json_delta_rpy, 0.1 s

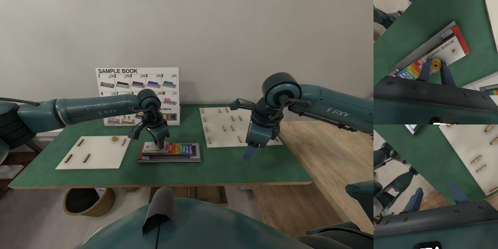R 327 -253 1026, 0 0 -100, 80 -60 0, 66. L 450 51 949, 0 0 -100, 83 56 0, 24. Base. Camera 111 -13 1367, 72 -11 -68, -16 -99 0

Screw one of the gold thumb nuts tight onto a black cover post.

{"left": {"rotation": {"roll": 0.0, "pitch": 0.0, "yaw": -8.5}, "grip": 0.00}}
